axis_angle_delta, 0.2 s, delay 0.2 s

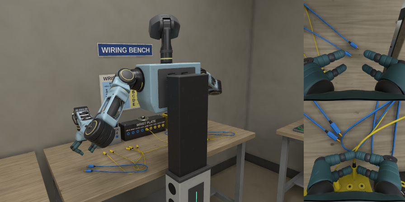R 395 -426 63, -10 2 -99, 5 100 1, 0, tips 19 -5 109, 19 7 109, -19 11 107, -19 -12 107. L 245 391 103, -8 0 -100, 0 100 0, 34, tips 19 25 110, 19 -25 110, -19 -25 110, -19 25 109. Base. Camera -791 663 574, 81 -55 -19, -56 -83 -3

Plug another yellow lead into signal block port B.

right position: 4.5 -2.2 -2.4; rotation: -0.17 -0.06 0.98 3.6; thumb: 0.0 0.9 -0.8; index: 0.0 -1.4 -1.2; middle: 0.0 -1.1 -0.8; ring: 0.0 1.1 -0.8
left position: 0.1 0.0 0.0; rotation: -0.78 0.63 0.00 0.1; gripper: 3.4; thumb: 0.0 0.0 0.1; index: 0.0 0.0 0.0; middle: 0.0 0.0 0.0; ring: 0.0 0.0 0.0
base: 0.0 0.0 0.0
